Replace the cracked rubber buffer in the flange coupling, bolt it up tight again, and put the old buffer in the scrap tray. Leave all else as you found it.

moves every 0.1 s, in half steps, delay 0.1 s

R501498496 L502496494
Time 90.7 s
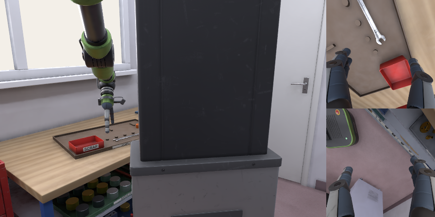C514 R550599541500600500489500599126t500425646i512574647m488574647e558512477 L434588537500600500511500401126t500575645i512426647m488426647e444502474

L500496494
L500498494
B501500499
L500498494
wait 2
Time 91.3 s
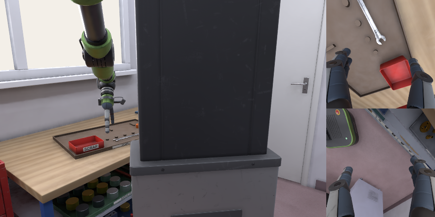C514 R551599541500600500489500599126t500425646i512574647m488574647e558512478 L434588537500600500511500401126t500575645i512426647m488426647e444502474

hold
E501500
E516501
E544503
E579505
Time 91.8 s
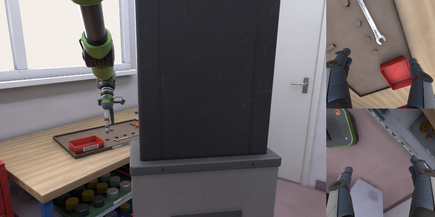C514 R551599541500600500489500599126t500425646i512574647m488574647e558512478 L434588537500600500511500401126t500575645i512426647m488426647e444502474

E610507
E628508
E629508
E613507
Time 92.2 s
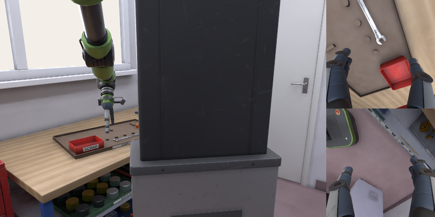C514 R551599541500600500489500599126t500425646i512574647m488574647e558512478 L434588537500600500511500401126t500575645i512426647m488426647e444502474

E580505
hold
hold
hold
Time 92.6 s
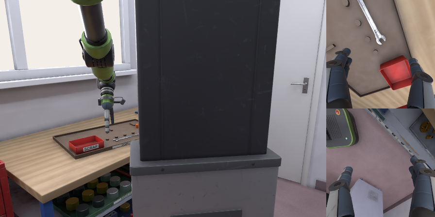C514 R551599541500600500489500599126t500425646i512574647m488574647e558512478 L434588537500600500511500401126t500575645i512426647m488426647e444502474

hold
hold
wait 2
L503496496500494500500t500497501i500503501m500503501
L504494498502488499500t500486505i500511504m500511504
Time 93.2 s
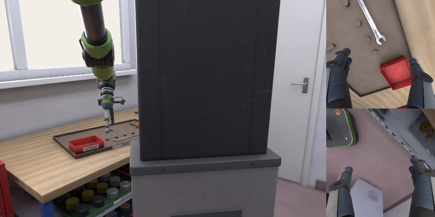C514 R551599541500600500489500599126t500425646i512574647m488574647e558512478 L434588537500600500512500401126t500575646i512426647m488426647e444501474

L505492502503476501500t500495502i500504502m500504502
L506490503504466500500t500485504i500512503m500512503
L510490506504458500500t500475503i500520503m500520503
L510490506504454500500t500469503i500523504m500523504
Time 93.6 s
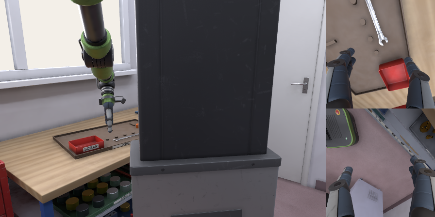C514 R551599541500600500489500599126t500425646i512574647m488574647e558512478 L435587539500600502529502404099t500557651i512440651m488440651e444502473

L511490508504452500500t500509497i500493498m500493498
L509490509504452500500t500526494i500481495m500481495
L510490511503452501500
L510490511503452501500
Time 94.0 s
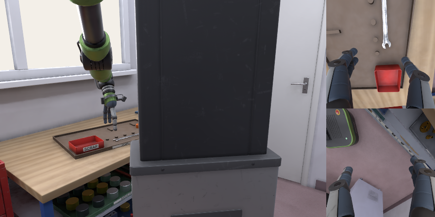C514 R551599541500600500489500599126t500425646i512574647m488574647e558512478 L437586541499600503554504416117t500567647i512433648m488433648e443504472

L511492512502452499500
L511492512502452499500
L511492512502452499500
L510492515502452499500
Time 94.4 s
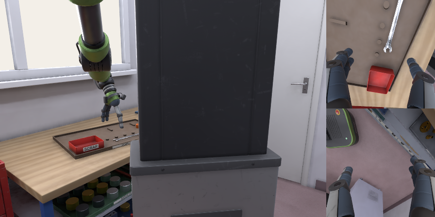C514 R551599541500600500489500599126t500425646i512574647m488574647e558512478 L439585544497600503576504435124t500571646i512430647m488430647e442506471

L510492515502452499500
L508492516500452500500
L510494515499452498500
L508494516501450497500
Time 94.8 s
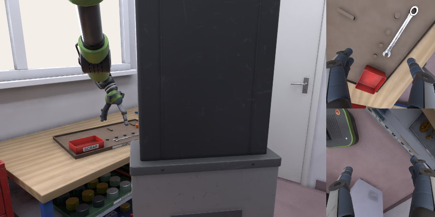C514 R551599541500600500489500599126t500425646i512574647m488574647e558512478 L440584547497600502591504459124t500571646i512430647m488430647e442506470

L510494515501450497500
L508494516501452497500
L510494515501452497500
L509492518502452499500
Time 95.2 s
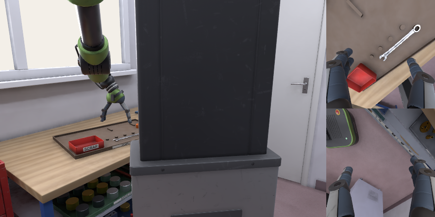C514 R551599541500600500489500599126t500425646i512574647m488574647e558512478 L441584550498600501599503486124t500571646i512430647m488430647e442508468

L511492517500452500500
L509492518500452500500
L510494515499452498500
L510494515502452499500
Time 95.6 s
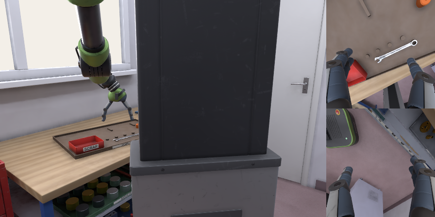C514 R551599541500600500489500599126t500425646i512574647m488574647e558512478 L443583554498600500599502515124t500571646i512430647m488430647e443510467

L510494515502452499500
L511494517502452499500
L510494515502452499500
L508492516500452500500
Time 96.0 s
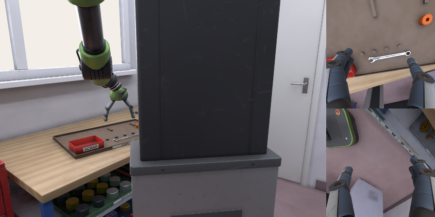C514 R551599541500600500489500599126t500425646i512574647m488574647e558512478 L445582557498600500591502542124t500571646i512430647m488430647e444512465

L508492516500452500500
L508492516500452500500
L510494515502452499500
L511494517502452499500
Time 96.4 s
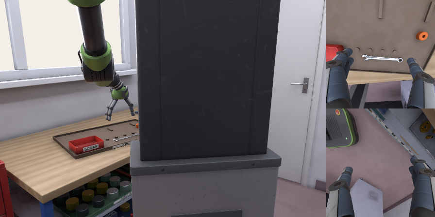C514 R551599541500600500489500599126t500425646i512574647m488574647e558512478 L446581560499600499575502566124t500571646i512430647m488430647e446514463

L511494517502452499500
L509492518502452499500
L509492518502452499500
L508494516502452499500
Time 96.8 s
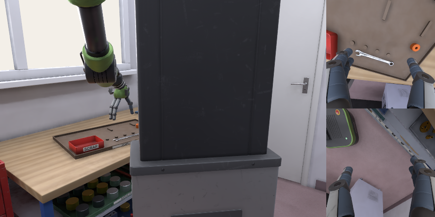C514 R551599541500600500489500599126t500425646i512574647m488574647e558512478 L448580563500600499553501585124t500571646i512430647m488430647e448515463

L508494516503454501500
L507494514503456501500
L507494512503466501500
L506496508500474500500
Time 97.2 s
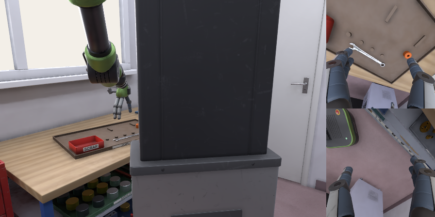C514 R551599541500600500489500599126t500425646i512574647m488574647e558512478 L449580566500600500530500595124t500571646i512430647m488430647e450515463

L504496503500486500500
L502498499
hold
hold
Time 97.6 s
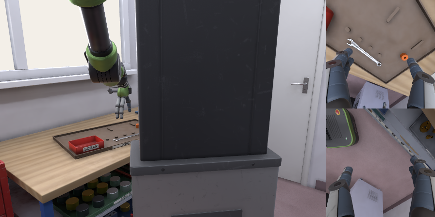C514 R551599541500600500489500599126t500425646i512574647m488574647e558512478 L449580567500600500524500597124t500571646i512430647m488430647e451514464

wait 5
L499496494
hold
hold
hold
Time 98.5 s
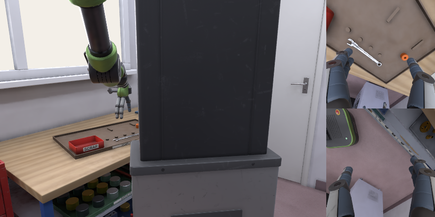C514 R551599541500600500489500599126t500425646i512574647m488574647e558512478 L449579567500600500524500597124t500571646i512430647m488430647e451515463

hold
L500498496
hold
L499498494 B501500499
L495498491 B502499499
L494498489500498500500 B503499498
L493498488 B503499498
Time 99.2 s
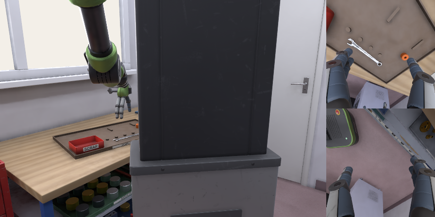C514 R551599541500600500489500599126t500425646i512574647m488574647e558512478 L449579567500600500524500597124t500571646i512430647m488430647e451515463

L493498486 B504499498
L489498483 B504499498
L489496483 B505499497
L488498482500498500500 B505498496
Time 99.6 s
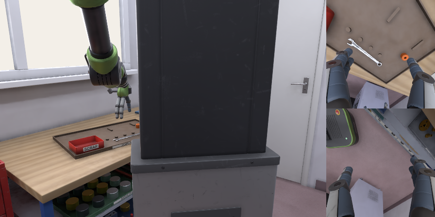C514 R552599543500600500490500599126t500425646i512574647m488574647e559512480 L449579567500600500524500597124t500571646i512430647m488430647e451517463

L486498478 B506498496
L485500476 B506498496
L484498475500498500500 B507498495
L483500473500496500500 B508497495
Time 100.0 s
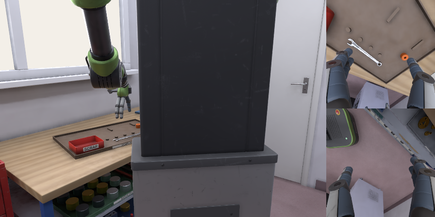C514 R555599545500600500491500600126t500425646i512574647m488574647e561512482 L449579567500600500524500597124t500571646i512430647m488430647e452520463

L482498471 B509497495
L479498471 B509498495
L478498469500498500500 B509498494
L476498465500496500500 B510497493
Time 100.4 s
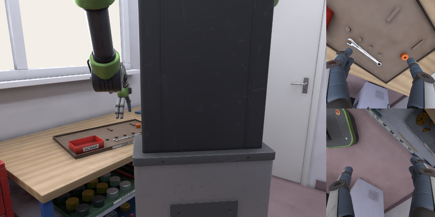C514 R558599548500600500492500600126t500425646i512574647m488574647e563512485 L449579567500600500524500597124t500571646i512430647m488430647e453523463

L475498461 B510496493
L475498461500496500500 B511497493
L475498461 B511497493
L472500461500496500500 B512496493
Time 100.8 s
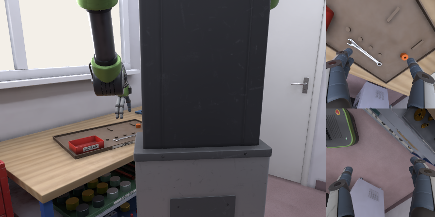C514 R562599551500600500494500600126t500425646i512574647m488574647e566512488 L449579567500600501524499597124t500571646i512430647m488430647e454527463

L469500460500496500500 B512496492
L470500458500496500500 B513496492
L470498455498496501500 B513496491
L468498452498496501500 B514496492
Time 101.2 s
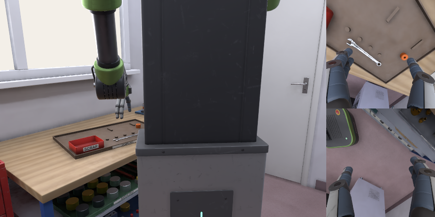C514 R567599555500600500497500600126t500425646i512574647m488574647e569512492 L449579567500600501524499597124t500571646i512430647m488430647e456530464

L467498452500496500500 B514496491
L466498451500496500500 B514496491
L466500451500494500500 B514495490
L464498449 B515495490
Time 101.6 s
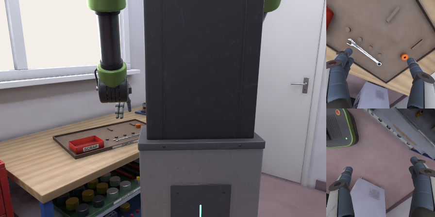C514 R572599560500600500499500600126t500425646i512574647m488574647e573512497 L449579567500600500524499597124t500571646i512430647m488430647e458533464

L464498447500494500500 B516495490
L464498447 B516496490
L464498447500494500500 B516495490
L461500444 B516495490
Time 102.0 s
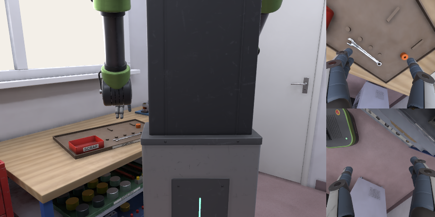C514 R578599565500600500502500600126t500425646i512574647m488574647e578512502 L449579567500600501524499597124t500571646i512430647m488430647e461535465

L459500443498494501500 B516495490
L461498442498494501500 B517495489
L460498442498494501500 B517495489
L460498443500494500500 B517495489
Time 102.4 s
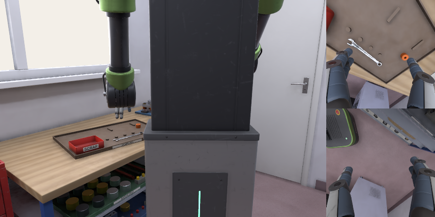C514 R585599569500600500505500600126t500425646i512574647m488574647e583512507 L449579567500600500523500597124t500571646i512430647m488430647e464537466

L459500443500494500500 B517495489
L459500441 B518494489
L459498441500496500500 B518494489
L458498441500494500500 B517494489
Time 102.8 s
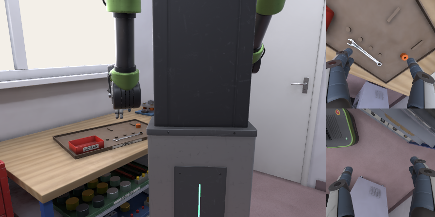C514 R592599575500600500508500600126t500425646i512574647m488574647e588512512 L449579567500600501524499597124t500571646i512430647m488430647e469539467

L458498439498494501500 B517495488
L457498439498494501500 B518495488
L458498438498494501500 B518495489
L458500441500494500500 B518494489
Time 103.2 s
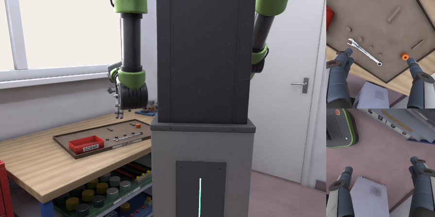C514 R601599580500600500512500599126t500425646i512574647m488574647e594512517 L449579566500600500523500597124t500571646i512430647m488430647e474539469

L457500439500494500500 B518494489
L458498438500494500500 B518495488
L459498440500494500500 B518495488
L457500439499494501500 B518495488
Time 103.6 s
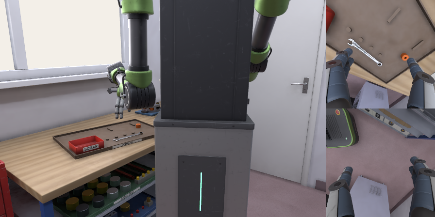C514 R608599584500600500515500599126t500425646i512574647m488574647e599512522 L449579566500600501523499597124t500571646i512430647m488430647e481539472

L457500439499494501500 B517494489
L458500441499494501500 B517494489
L459498440500494500500 B517494489
L461498440 B518495489
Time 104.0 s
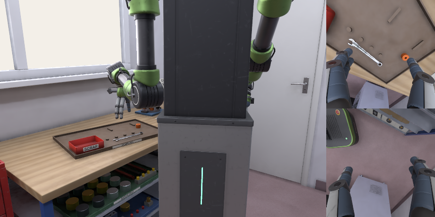C514 R616599588500600500518500598126t500425646i512574647m488574647e605512526 L449579566500600500523500597124t500571646i512430647m488430647e488539475

L459498442500496500500 B517495489
L459500442499494501500 B517495489
L460500444499494501500 B517495490
L461498443499494501500 B517495490
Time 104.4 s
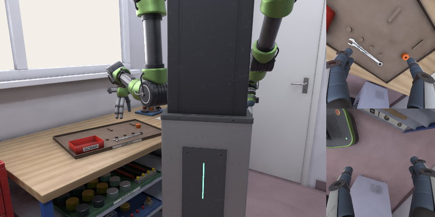C514 R624599592500600500521500598126t500425646i512574647m488574647e611512531 L449579566500600500523500597124t500571646i512430647m488430647e496539480

L462498444500496500500 B516495490
L463498446500496500500 B516495489
L462500446500494500500 B516495490
L463500448 B515495490
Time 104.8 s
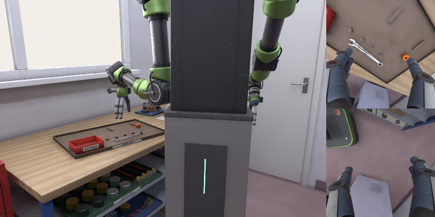C514 R631599595500600500524500597126t500425646i512574647m488574647e617512535 L449579566500600501523499597124t500571646i512430647m488430647e503538487

L463500448499494501500 B515495490
L466498448 B515496490
L467498450500496500500 B514496491
L467500453500496500500 B513496491
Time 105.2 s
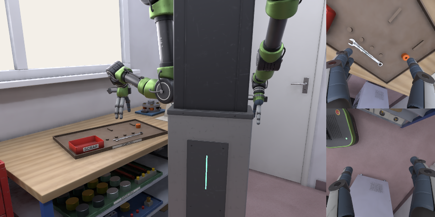C514 R638599598500600500527500596126t500425646i512574647m488574647e622512538 L449579566500600500523500597124t500571646i512430647m488430647e510538494

L466500453500494500500 B513496491
L469498453 B514496492
L470498455499496502500 B513496492
L470500458497496500500 B512496492
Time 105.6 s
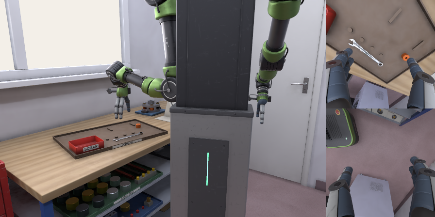C514 R644599601500600500529500596126t500425646i512574647m488574647e627512541 L448579565500600501523499597124t500571646i512430647m488430647e515538501

L471500459500496500500 B512496492
L471500459500496500500 B512496493
L474498462500496500500 B511497493
L475498463 B510497494
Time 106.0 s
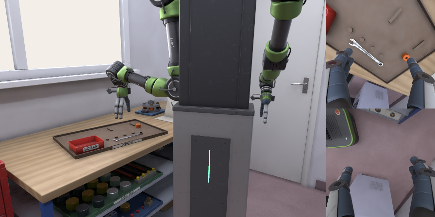C514 R650599603500600500531500595126t500425646i512574647m488574647e631512543 L449579565500600501523499597124t500571646i512430647m488430647e519538507

L475498463500496500500 B510497494
L475500466 B509497494
L478500469500496500500 B509498494
L479500472 B508498495
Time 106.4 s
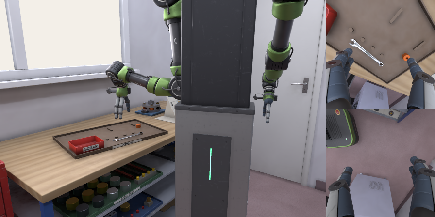C514 R655599605500600500533500594126t500425646i512574647m488574647e634512545 L448579565500600501523499597124t500571646i512430647m488430647e522538513

L480498473 B508497495
L482498474499498502500 B507497495
L484498474 B507498496
L488498476 B506499496
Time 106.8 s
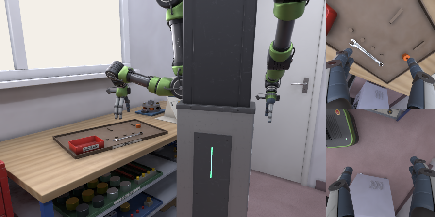C514 R658599606500600500534500594126t500425646i512574647m488574647e637512547 L448579565500600501523499597124t500571646i512430647m488430647e524538517

L488500479498498499500 B506498496
L488500482 B505498497
L487500484500498500500 B504499498
L490500486 B503499498
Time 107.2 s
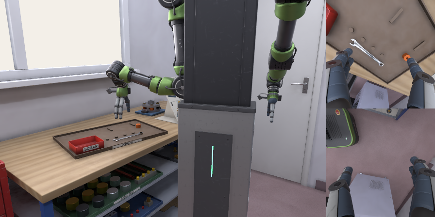C514 R661599607500600500535500594126t500425646i512574647m488574647e639512548 L448579564500600500523500597124t500571646i512430647m488430647e525538520

L492500487500498500500 B503499498
L494500488 B503499498
L496498492
L496498495
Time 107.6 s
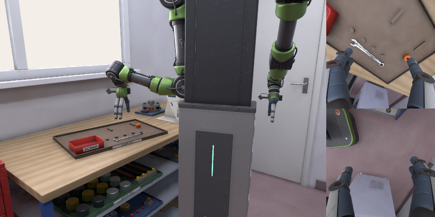C514 R662599607500600500536500593126t500425646i512574647m488574647e640512548 L448579564500600500522500597124t500571646i512430647m488430647e525539522

hold
hold
L498500496
hold
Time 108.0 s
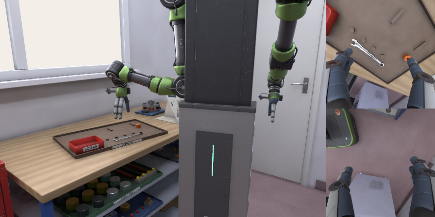C514 R662599607500600500536500593126t500425646i512574647m488574647e640512548 L448579564500600500522500597124t500571646i512430647m488430647e525539522

hold
hold
L502498511500502500500
L506496526
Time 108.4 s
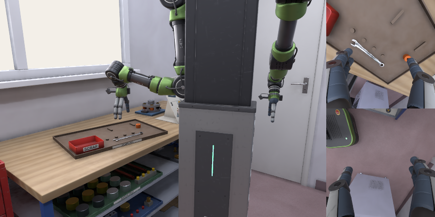C514 R662599607500600500536500593126t500425646i512574647m488574647e640512548 L448579564500600500523500597124t500571646i512430647m488430647e525539522

L513492555500506500500
L518490579500508500500
L523488599500512500500
L525486610501512498500
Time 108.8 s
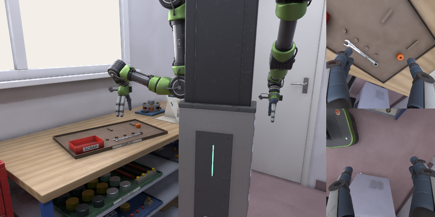C514 R662599607500600500536500593126t500425646i512574647m488574647e640512548 L450578576500600499527501596124t500571646i512430647m488430647e521539521

L526484616503514500500
L525486618503514500500
L527486619503514500500
L525484618503512500500
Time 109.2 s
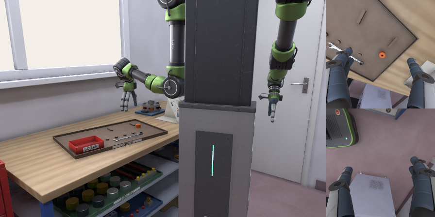C514 R662599607500600500536500593126t500425646i512574647m488574647e640512548 L455576596500600499534501594124t500571646i512430647m488430647e513539526

L527484619503512500500
L527484619503512500500
L527484619503514500500
L526484616500514500500
